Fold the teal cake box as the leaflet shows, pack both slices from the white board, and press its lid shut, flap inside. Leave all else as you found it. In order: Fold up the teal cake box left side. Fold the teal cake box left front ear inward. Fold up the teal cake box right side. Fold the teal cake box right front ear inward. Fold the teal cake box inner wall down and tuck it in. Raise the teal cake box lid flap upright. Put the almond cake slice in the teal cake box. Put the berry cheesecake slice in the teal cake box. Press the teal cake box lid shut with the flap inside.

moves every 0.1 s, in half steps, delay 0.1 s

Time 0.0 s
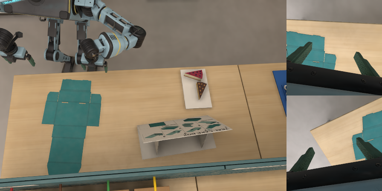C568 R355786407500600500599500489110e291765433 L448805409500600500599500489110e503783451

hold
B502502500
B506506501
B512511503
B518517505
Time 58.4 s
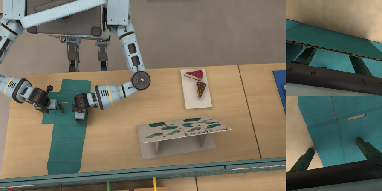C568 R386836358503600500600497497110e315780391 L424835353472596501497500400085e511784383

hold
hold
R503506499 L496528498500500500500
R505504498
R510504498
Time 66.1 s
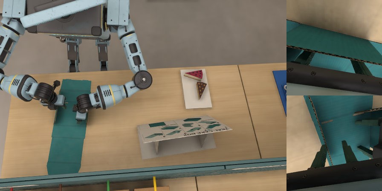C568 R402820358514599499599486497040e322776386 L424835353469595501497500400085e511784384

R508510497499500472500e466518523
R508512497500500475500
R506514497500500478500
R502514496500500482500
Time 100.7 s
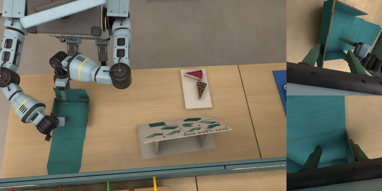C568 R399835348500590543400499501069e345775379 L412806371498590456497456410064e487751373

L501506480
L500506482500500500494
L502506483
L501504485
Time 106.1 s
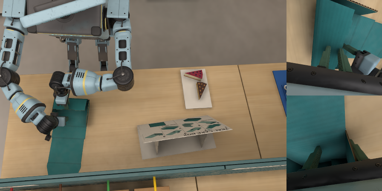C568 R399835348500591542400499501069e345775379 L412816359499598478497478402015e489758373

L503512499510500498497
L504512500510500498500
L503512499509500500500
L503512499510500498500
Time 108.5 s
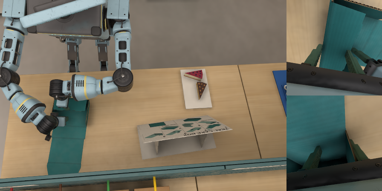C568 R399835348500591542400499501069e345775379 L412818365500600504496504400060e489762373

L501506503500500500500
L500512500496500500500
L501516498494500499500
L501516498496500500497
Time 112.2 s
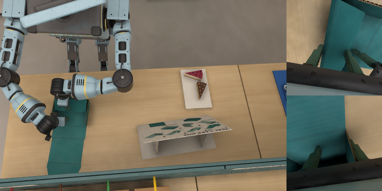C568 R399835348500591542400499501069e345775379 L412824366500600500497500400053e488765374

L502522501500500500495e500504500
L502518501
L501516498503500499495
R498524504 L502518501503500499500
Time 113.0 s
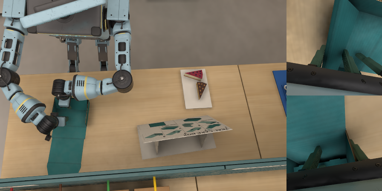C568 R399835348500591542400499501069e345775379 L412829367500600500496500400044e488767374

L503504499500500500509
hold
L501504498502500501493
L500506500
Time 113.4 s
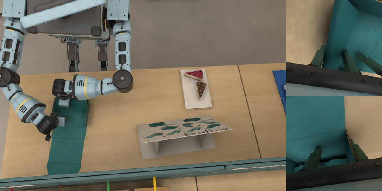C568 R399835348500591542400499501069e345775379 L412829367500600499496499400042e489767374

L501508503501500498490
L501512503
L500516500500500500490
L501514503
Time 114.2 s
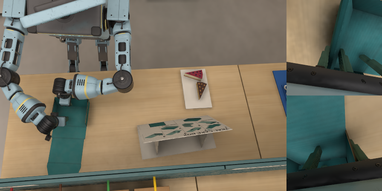C568 R399835348500591542400499501069e345775379 L412830370500600500497500400023e489768374

hold
L501512498500500500490
hold
L502508496502500501503
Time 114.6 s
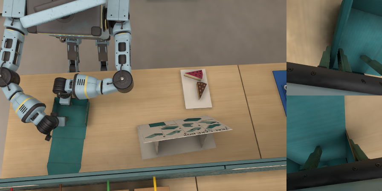C568 R399835348500591542400499501069e345775379 L412831370500600499496499400018e489768374

hold
hold
L501506498
hold
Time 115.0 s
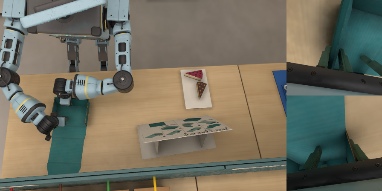C568 R399835348500591542400499501069e345775379 L412831370500600500496500400023e489769374

hold
L500502500
L502500501503498499492
L501498503503500499494
L499498502500500500490
L499498502500500500500
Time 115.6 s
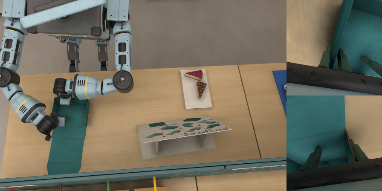C568 R399835348500591543400499501069e345775379 L412831370500600500497500400018e489769374

hold
L498500499502500501493
hold
hold
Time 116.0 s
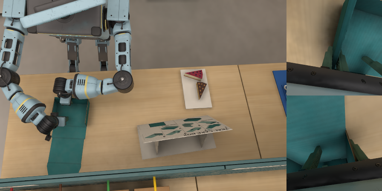C568 R399835348500591542400499501069e345775379 L412831371500600500496500400009e489769374

L498500495500500500497
L498500495500500500497
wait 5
L500502496
L500506496
L500508496
L500510496
L500514496
L502516496
L502518496
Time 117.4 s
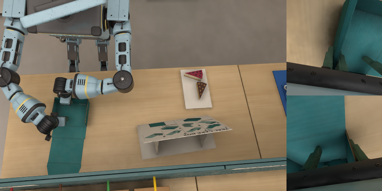C568 R399835348500591542400499501069e345775379 L412831371500600500496500400009e489769374

L502520496
L502522496
L504526497
L504526497
L505526496
L504526497
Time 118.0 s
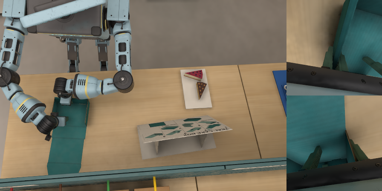C568 R399835348500591542400499501069e345775379 L412832371500600500496500400009e489770374

L504526497
hold
hold
L504520497501498498495
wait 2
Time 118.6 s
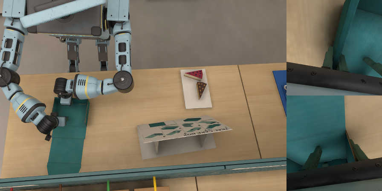C568 R399835348500591542400499502069e345775379 L412833371500600500496500400009e489770375

hold
R498504495501500503500
R495500493501502503500
R490482488
R487460486500504500500
R489444490497510496500
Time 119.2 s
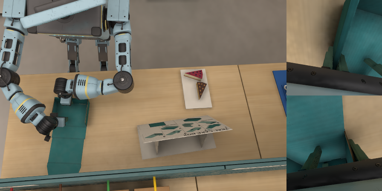C568 R398832346500591542400499503070e344773378 L412833371500600500496500400008e489770375

R493440496497516496500
R492444498496518498500
R492450498495520497500e462474503
R492464503496524498500
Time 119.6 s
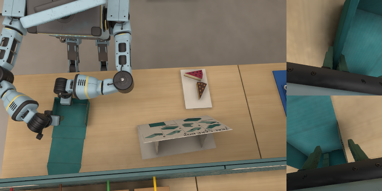C568 R396820346507592539401501514070e337768379 L412833371500600500496500400008e489770374

R491480504498528499500
R492490507498528499500
R491492509498530499460
R489492512498530499460
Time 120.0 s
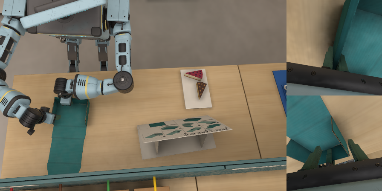C568 R394815347515593535406503534069e328768381 L412833371500600500496500400008e489770374

R488492514498530499460
R489494517498530499460
R491496518499530497466
R493496519499530497500e460496520
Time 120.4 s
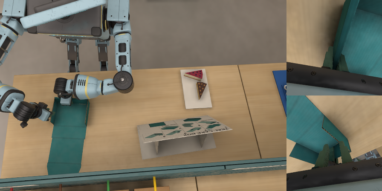C568 R391813351523593528417504555013e319768386 L412833371500600500496500400008e489770374

R493496519498530499500
R495494518498530499500
R495496518500530500500
R497498519500530500500
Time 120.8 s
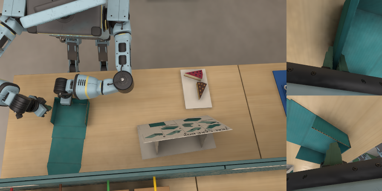C568 R390811355530593520432506573000e311768390 L412833371500600500496500400008e489770375

R497500519499530497500
R499502520499530497500
R501502519501530498500
R507504517503530499500
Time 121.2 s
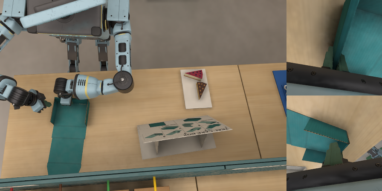C568 R390811360535593512450507586000e305769394 L412833371500600500496500400008e489770375

R509504518505530498500
R510506519506528497500
R510506519506528497500e488500510
R512508520505530498500e489498508
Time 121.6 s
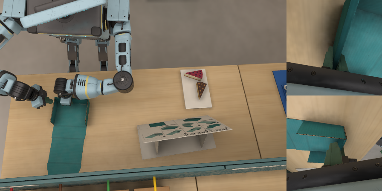C568 R392812364538592507470505595000e303769397 L412833371500600500496500400008e489770375

R515508519505530498500
R517508520506530497500
R518510518506528497500
R515510515504522497500
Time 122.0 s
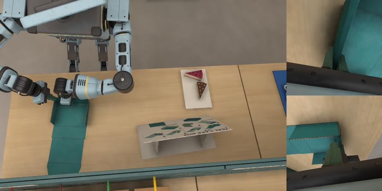C568 R395813369541591502493501600000e302770398 L412833371500600500496500400008e489770374

R512506511503516499500
R506504505503510499500
hold
R500502500500500500500
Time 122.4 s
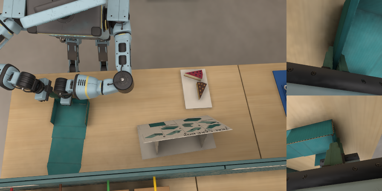C568 R397815371542591499504499600000e302771398 L412833371500600500496500400008e489770374

hold
R499502497
R501506498
R503510499
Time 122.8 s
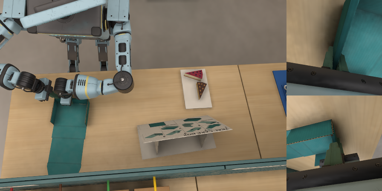C568 R397815371542591499504500600000e302771398 L412833371500600500496500400008e489770374

R503512499
R501510498
R498508499
R498508499
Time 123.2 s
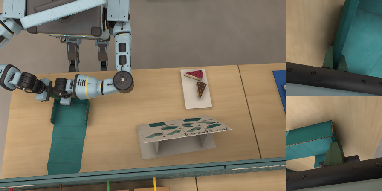C568 R398817372542591499503500600000e302773398 L412833371500600500496500400008e489770374

R499510497
R501510498
R501514498500500500500
R501516498
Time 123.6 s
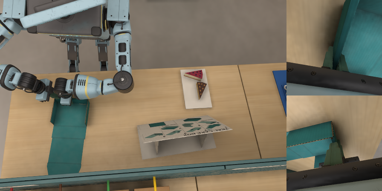C568 R398817372542591499503500600000e302773398 L412833371500600500496500400008e489770374

R501518498
R501520498
R501524498
R501526498 L504520497
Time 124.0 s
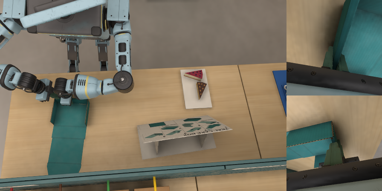C568 R398817372543590498503501600000e302773398 L412833371500600500497500400009e489770375

R501528498
R501530498
R501534498
R501536498
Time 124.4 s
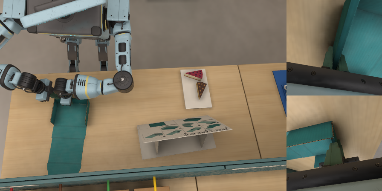C568 R398817372543590498503501600000e302773399 L412833371500600500497500400009e489770375

R500502496500500500500 L500502496500500500500
R501502498502500501500
hold
hold
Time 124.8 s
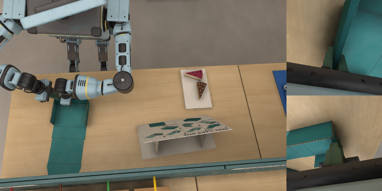C568 R398817371543590498503501600000e302773398 L412833371500600500497500400009e489770374

hold
hold
R501504503502500501500 L500502500502500501505
L500504500
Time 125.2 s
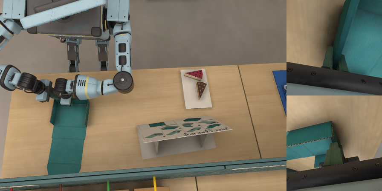C568 R398817371542591498503501600000e302773398 L412833371500600500496500400009e489770374

hold
L500506500
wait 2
R499508502
R499518502
R501528503
R501536503
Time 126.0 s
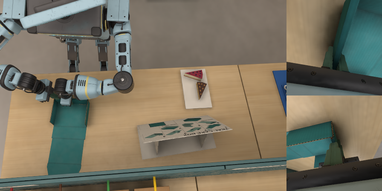C568 R398818371543590498503501600000e302774399 L412833371500600500496500400009e489770375

R501540503
R500544504
R500544504504500505500
R500542504
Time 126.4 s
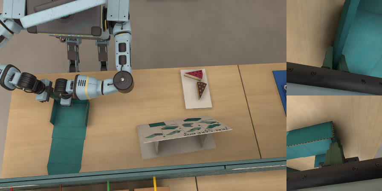C568 R398818371544590496503502600000e301774399 L412833371500600500496500400009e489770375

R500540504
R500538504
hold
hold
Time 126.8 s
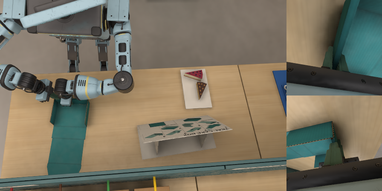C568 R398818371543590497503502600000e302774399 L412833371500600500496500400009e489770375

hold
hold
R491524504 L500504500500500500490
R484508505506500505500
R472488501507500508500
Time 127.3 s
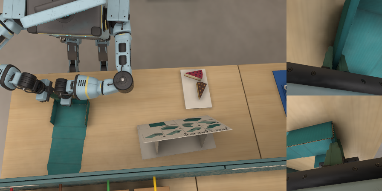C568 R398818371543590497503501600000e301774399 L412833371500600500497500400009e489770375

R470470493505500507500
R483468480503500508500
R494482468502500513500 L502504501
R498494452502500514500 L501504512
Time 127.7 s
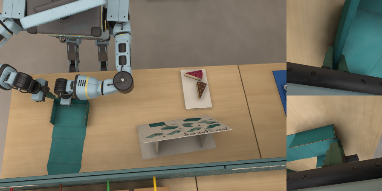C568 R393813369537593500503498600000e302770397 L412833371499600500496500400009e489770375

R499498436499500515540 L499504524
R499500432499500515540 L495504540
R500500430502498514540e545480465 L492504550
R502504436502500514540 L493504553
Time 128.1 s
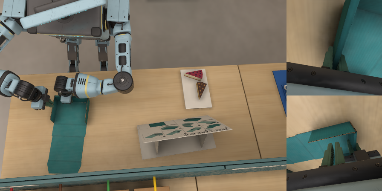C568 R393812355527596501503498600020e311767390 L411833377499600500497500400009e488771375

R504506441500500513540 L495504554
R509514448501500512540 L495504554
R514522451501500512540 L494504551
R517530450502500513539 L492506550e482504500
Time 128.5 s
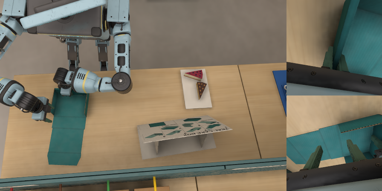C568 R394815343518598503503497600078e322766384 L410833388499600500497500400009e486773375

R520534449502500513500 L494506551
R521538450502500510500 L494506551503500499500
R522540453502500510500 L495506554
R519540458501500512500 L495504554
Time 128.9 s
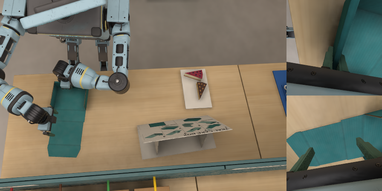C568 R398822332509599505503495600110e336767379 L408833398499600500497500400009e482774375

R518540465501500512500 L496504552
R515542467502500510500 L496502543
R514544469501498507500 L498502530
R513538475499498506500 L501502516
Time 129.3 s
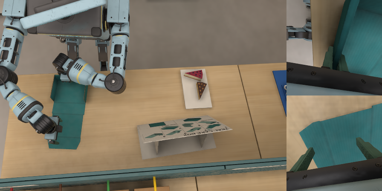C568 R402831324501600507503493600110e351770377 L407833408499600500497500400009e478776376

R509530482 L501502507
R505516491
hold
hold
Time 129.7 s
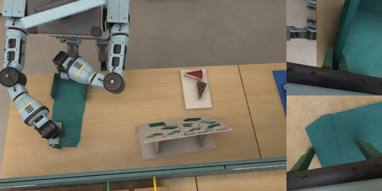C568 R403836321499600506503494600110e356771377 L407833409500600500497500400009e477776376

hold
R502504501500502500500
R504504505499502497500
R503504506
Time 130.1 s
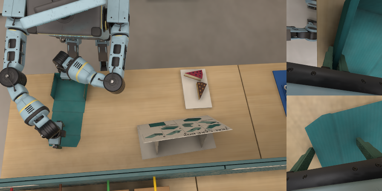C568 R404836321499600505504495600110e355772377 L407833409500600500497500400009e477776376

R503502508e493494501
R503502511
R503502511
R502502513
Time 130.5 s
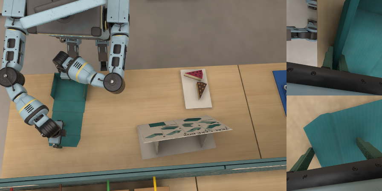C568 R404836322500600504504496600110e353771377 L407833410500600501497501400009e477776376

hold
hold
hold
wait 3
R502500513
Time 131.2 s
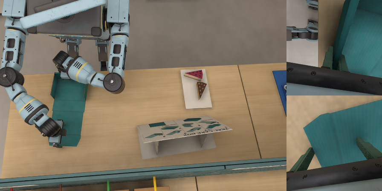C568 R404836323500600504504496600110e353771377 L407833410500600501497501400009e477776376

R502500514
hold
R503498511
R503496511
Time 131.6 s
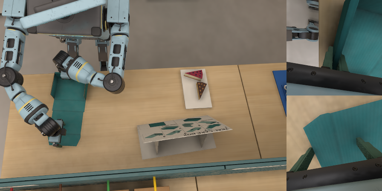C568 R404836323500600504504496600110e352771377 L407833411500600501496501400009e477776376

R505492512
R504490513
R504488513
R504486513507500499500
